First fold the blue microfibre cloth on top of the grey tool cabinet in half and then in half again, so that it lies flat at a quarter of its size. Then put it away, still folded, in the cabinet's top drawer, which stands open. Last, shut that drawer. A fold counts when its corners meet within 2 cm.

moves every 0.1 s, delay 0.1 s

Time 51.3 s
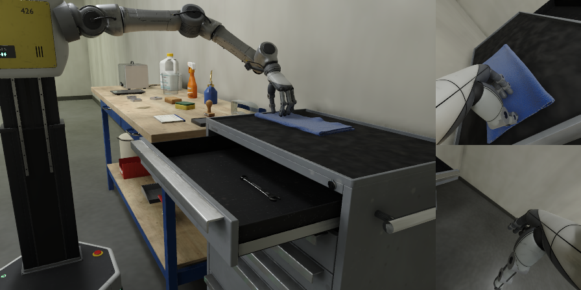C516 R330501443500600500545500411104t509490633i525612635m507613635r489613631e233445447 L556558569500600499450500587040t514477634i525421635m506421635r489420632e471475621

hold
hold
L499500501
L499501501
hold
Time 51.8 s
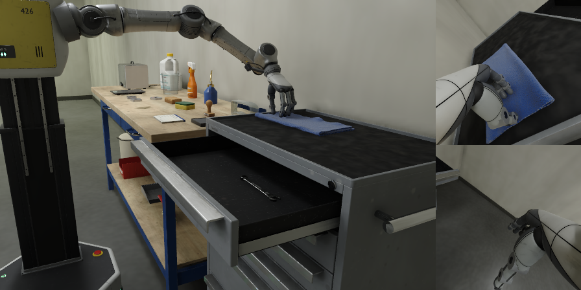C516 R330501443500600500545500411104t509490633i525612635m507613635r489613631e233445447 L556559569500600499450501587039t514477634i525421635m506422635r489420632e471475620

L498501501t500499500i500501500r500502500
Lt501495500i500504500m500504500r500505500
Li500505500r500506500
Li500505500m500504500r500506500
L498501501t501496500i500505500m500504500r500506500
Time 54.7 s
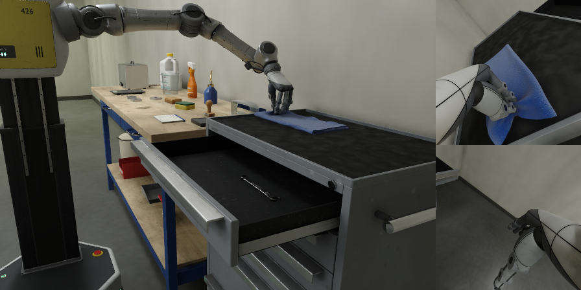C516 R331501443500600500545500411104t509490633i525612635m507613635r489613631e233445446 L555557571499600501450498586001t516462635i526447636m510443636r489449632e471474621

L487462519508500504500t507452474
L486461522511500506500t507452474
L485465524514500508500t507452474
L487470522515500509500t507452474
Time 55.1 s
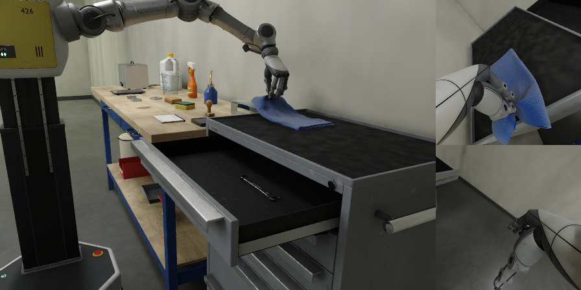C516 R330501443500600500545500411104t509490633i525612635m507613635r489613631e233445447 L550542579492599515450483585001t516462635i526447635m510443636r489449632e469459621

L490475516515500509500t507452474
L501487498515501506500t507451474
L512500477515502504500t507451474
L517508465514502503500t507451474m496515493
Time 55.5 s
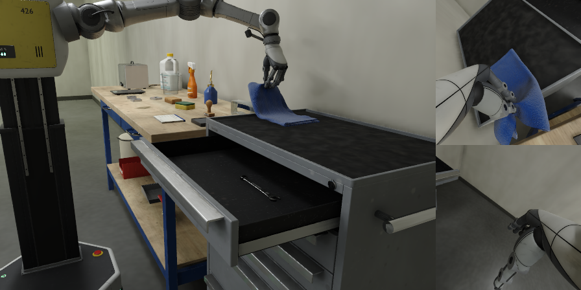C516 R330500443500600500545500411104t509490633i525612635m507613635r489613631e233445446 L549535583483592535454461580001t516462635i526447635m510444635r489449631e470458618

L517509463513502502500t507451473
L513507469510502501500t507451473
L509504476508502500500t507451473m500514492
L504501486505501499500t507451473
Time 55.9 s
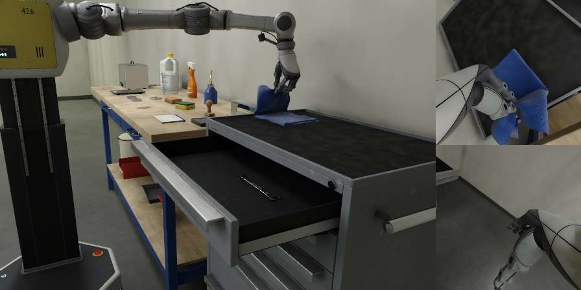C516 R331501442500600500545500411104t509490633i525612635m507613635r489613631e233445447 L556539570480585549458447574000t516462635i526447635m504446635r489449631e478474597

Lt507451473
Lt507451473
L498499500t507451473
Lt507451473
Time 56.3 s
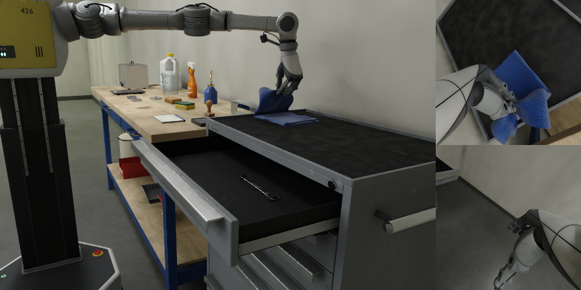C516 R330500443500600500545500411104t509490633i525612635m507613635r489613631e233445447 L557539568481583552458445572000t516462635i526447635m507446635r489449631e480476589

Lt507451473
Lt507451473
Lt507451473
Lt507451473
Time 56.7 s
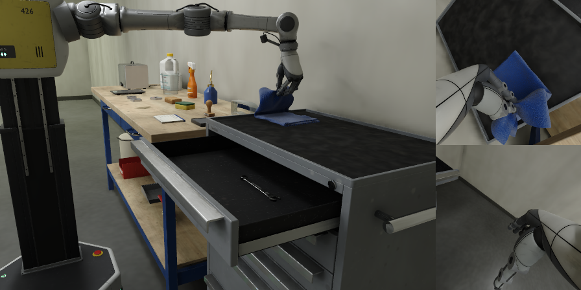C516 R330501443500600500545500411104t509490633i525612635m507613635r489613631e233445447 L557539567481583552458445572000t516462635i526447635m507446635r489449631e480476589

Lt507451473
Lt507451473
Lt507451473
L499500498500501499500t507451473
L501503492500502497500t507451473
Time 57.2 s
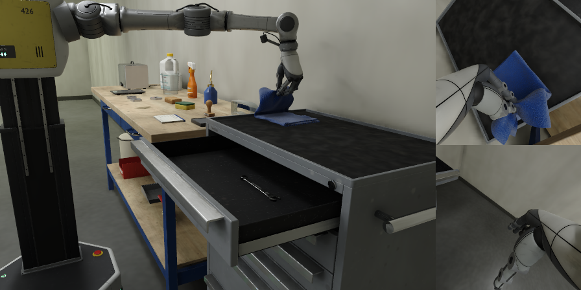C516 R330501443500600500545500411104t509490633i525612635m507613635r489613631e233445447 L557539567481583552458445572000t516462635i526447635m507446635r489449631e480476589

L503507486500503494500t507451473
L504511480500504492500t507451473
L505513479500505492500t507451473
L505512480499504493500t507451473
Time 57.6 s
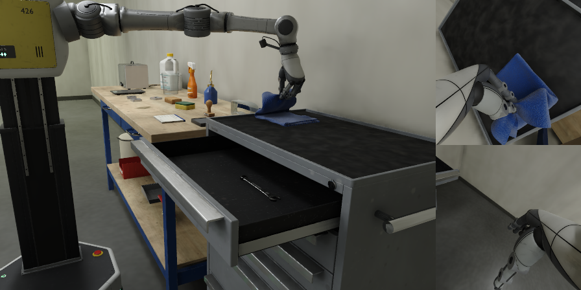C516 R330501443500600500545500411104t509490633i525612635m507613635r489613631e233445447 L560543562489584553457448574000t516462635i526447635m508446635r489449631e480477588

L505511484499502495500t507451473
L504510488t507451473
L503507492500501499500t507451473
L501503497t507451473
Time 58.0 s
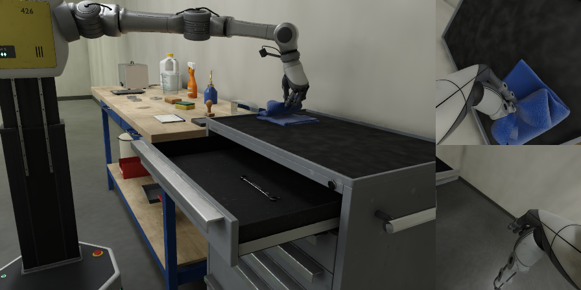C516 R330501443500600500545500411104t509490633i525612635m507613635r489613631e233445447 L563548554496585553456451575000t516462635i526447635m508446635r489449631e480481583

Lt507451473
Lt507451473
L497498501t507451473
Lt507451473
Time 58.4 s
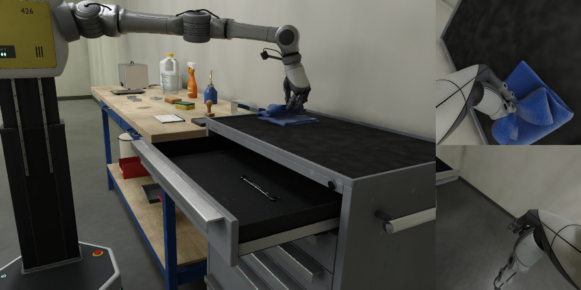C516 R330501443500600500545500411104t509490633i525612635m507613635r489613631e233445447 L564549553497585553456451576000t516462635i526447635m508446635r489449631e480482580

Lt507451473
Lt507451473
Lt507451473
Lt507451473
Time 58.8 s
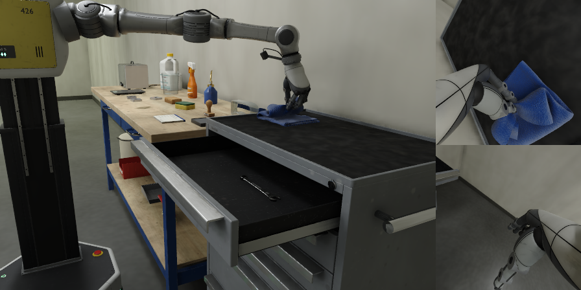C516 R330501443500600500545500411104t509490633i525612635m507613635r489613631e233445447 L564550553497585553456451576000t516462635i526447635m508446635r489449631e480482580

L497499501t507451473
Lt507451473
Lt507451473
Lt507451473
Lt507451473
Lt507451474
Lt505459480i494519490m498509494r500497500
Lt502481492i498502497m499498498r500491500
Lt500501498i500487501m499488500r500488500
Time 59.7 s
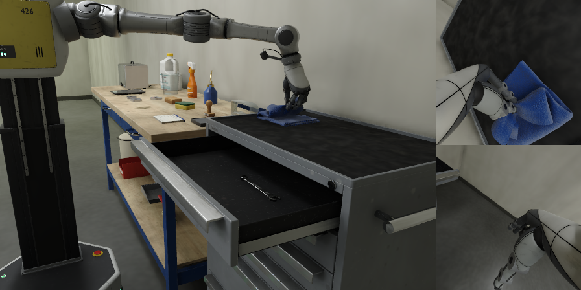C516 R330501443500600500545500411104t509490633i525612635m507613635r489613631e233445447 L564550553497585553456451576000t516462635i526447635m507445636r489448631e480482581

Lt499506499i500486500m500487500r500485501
Lt499509500i499487499m500488500r500490500
Lm500494500r500494500
Lt500503500i499498500m500499500
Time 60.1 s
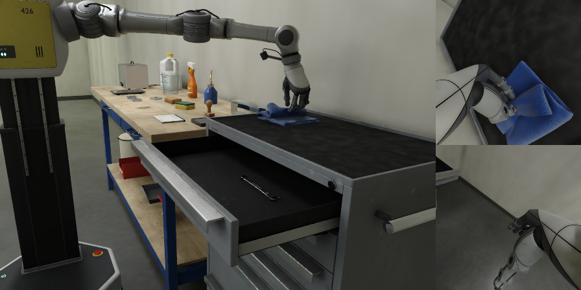C516 R330501443500600500545500411104t509490633i525612635m507613635r489613631e233445447 L564550553497585553456451576020t516467634i525431635m507430635r489432632e480482580

Lt500501500i500500501m500501500r500498500
L498495501494498500500t499504500i500497500m500497500r500495500
L498491503486497500500t499507500i500493500m500493500r500491500
L498489506478496500500t498510500i500490500m500490500r500489500
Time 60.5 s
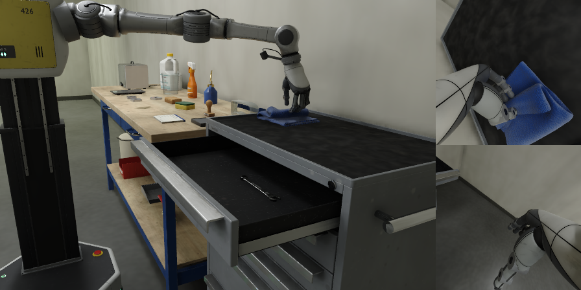C516 R330501443500600500545500411104t509490633i525612635m507613635r489613631e233445447 L564549553497586550455454577023t515469634i525429636m507430635r489430632e480482582

L497488507474495500500t499508500i500492500m500492500
L496489509472496498500
L494491511472497496500
L492496513474498493500
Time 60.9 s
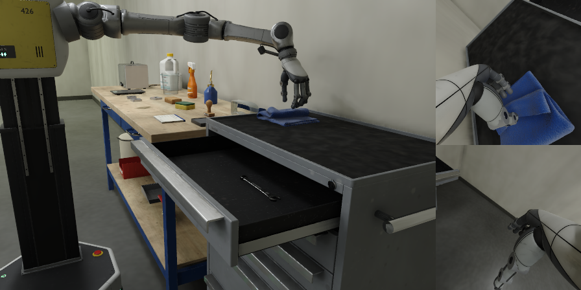C516 R330501443500600500545500411104t509490633i525612635m507613635r489613631e233445447 L563545554497599513450487586044t514479634i525419635m507419635r489419632e476482608

L491502513477499491500
L491507512479499490500
L496511507479499489500
L501515500479500488500
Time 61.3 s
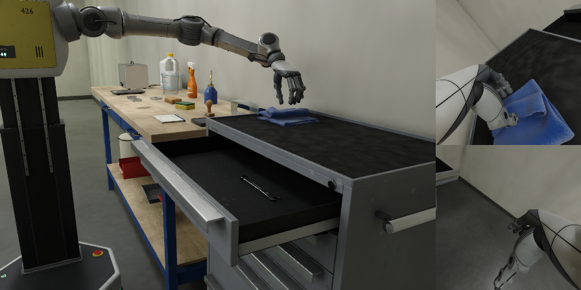C516 R330501443500600500545500411104t509490633i525612635m507613635r489613631e233445447 L560547557511598481450522584044t514479634i525419635m507419635r489419632e468489626

L510512486484500491500
L517506472491499495500
L520500462496499497500
L519496462499500499500
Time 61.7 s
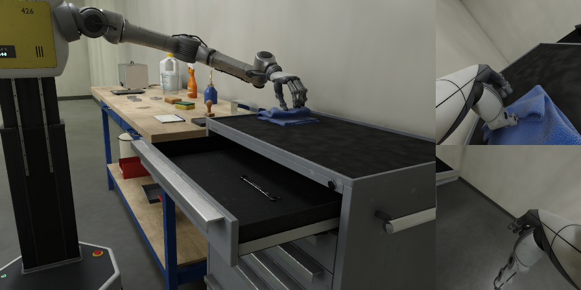C516 R331500443500600500545500411104t509490633i525612635m507613635r489613631e233445446 L567551549522590463453543577044t514479634i525419635m507419635r489419632e469504618

L513481471506500503500
L506466486512500506500
L496466509513499506500
L485477527511499506500
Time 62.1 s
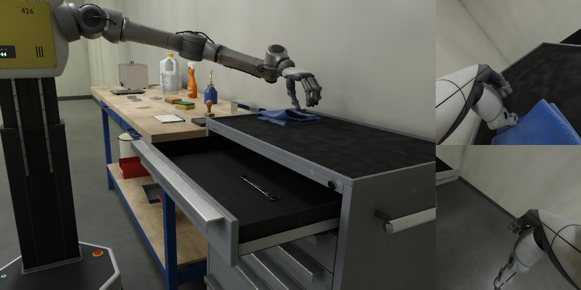C516 R331501442500600500545500411104t509490633i525612635m507613635r489613631e233445447 L572544538517594470452534581044t514479634i525419635m507419635r489419632e474497607

L479486535510500505500
L478490537509500505500
L478492536508500506500
L478492535508500506500
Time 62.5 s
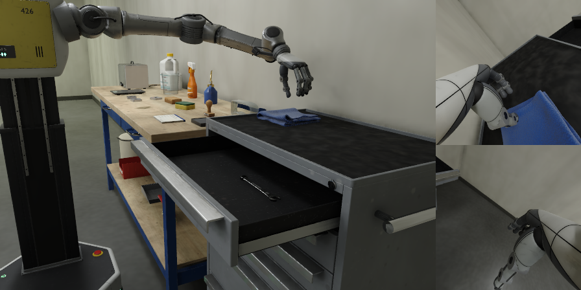C516 R330500443500600500545500411104t509490633i525612635m507613635r489613631e233445447 L565538552510598485449518584044t514479634i525419635m507419635r489419632e472480618

L479493532508501505500
L481493529506501504500
L484494524505500503500
L487496519504500503500
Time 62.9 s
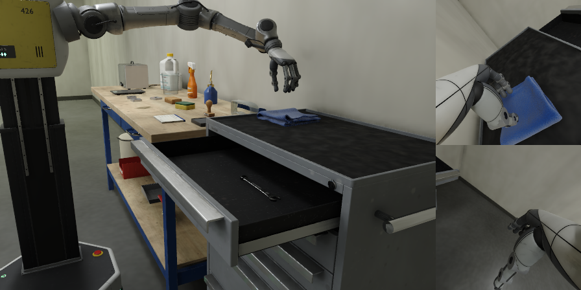C516 R330501443500600500545500411104t509490633i525612635m507613635r489613631e233445447 L556535565503600496448505585044t514479634i525419635m507419635r489419632e468466625

L491497511
L495498505501500501500
hold
hold
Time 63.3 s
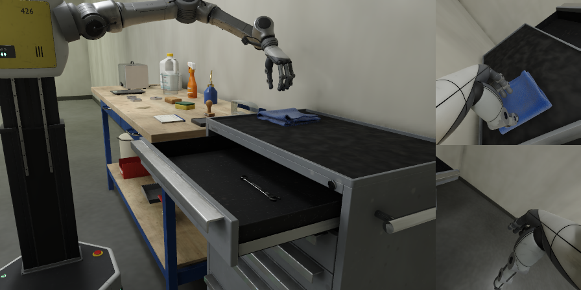C516 R330501443500600500545500411104t509490633i525612635m507613635r489613631e233445447 L553535570500600500448501585044t514479634i525419635m507419635r489419632e467460626

hold
hold
hold
L497497502
hold
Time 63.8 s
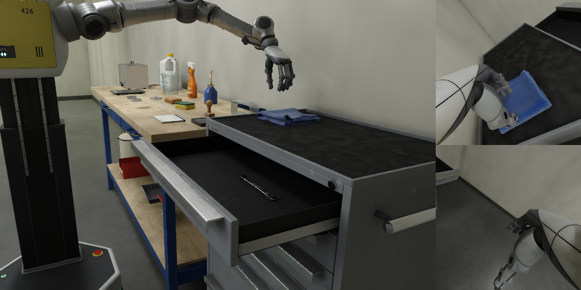C516 R330501443500600500545500411104t509490633i525612635m507613635r489613631e233445447 L553535570500600500448500585044t514479634i525419635m507419635r489419632e467460626

L497498501
hold
hold
L500508499
L503518496500501500500
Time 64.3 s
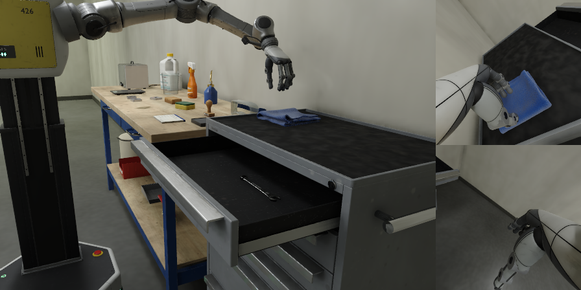C516 R330501443500600500545500411104t509490633i525612635m507613635r489613631e233445447 L553534570500600500448500585044t514479634i525419635m507419635r489419632e466460626

L505526493500502500500
L506531492500502500500
L504530493
L502526496500501499500
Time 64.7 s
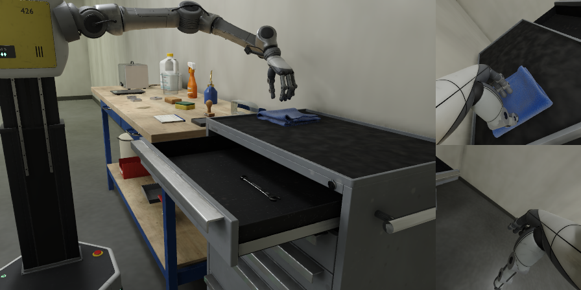C516 R331501443500600500545500411104t509490633i525612635m507613635r489613631e233445447 L556547568499600500450500587044t514479634i525419635m507419635r489419632e470476623

L500521499
L498517500
L498508501
L498502501
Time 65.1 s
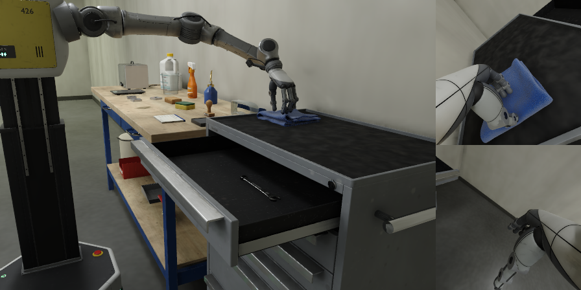C516 R330501443500600500545500411104t509490633i525612635m507613635r489613631e233445447 L557556566500600500451500587044t514479634i525419635m507419635r489419632e471482622

hold
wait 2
Lt500501500
L498500501
L498501501
